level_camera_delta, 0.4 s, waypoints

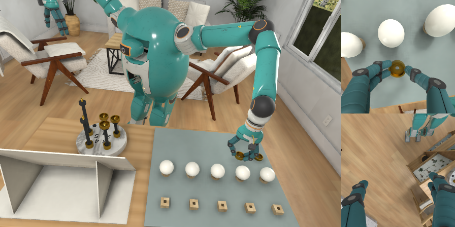R -525 321 1003, 0 100 0, 80 0 -61, 126, tips 0 -75 146, 12 74 147, -12 74 147. L 333 583 512, 0 100 -1, -96 0 29, 28, tips 0 22 145, 12 -21 146, -12 -23 146. Base. Camera 646, 6 62 78, 100 -10 0

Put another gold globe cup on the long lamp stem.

R500500500500500500500 L397458504501490500485t500487496i500509497m500512497 B500500500
